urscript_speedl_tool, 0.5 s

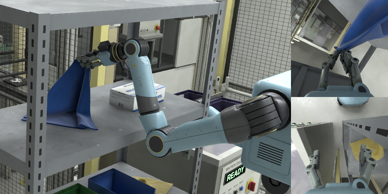R 302 905 2001, 0 100 0, -64 0 -77, 104. L -184 432 1675, -82 36 44, -23 50 -84, 3. Camera 2004, 3 31 95, 100 -10 0

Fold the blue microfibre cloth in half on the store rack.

speedl(in_tool([0.000, 0.000, 0.000, 0.00, 0.00, 0.00]), a=5) # right
rq_move(0) # right
speedl(in_tool([0.082, 0.029, -0.050, -0.30, 0.01, -0.13]), a=5) # left
rq_move(255) # left
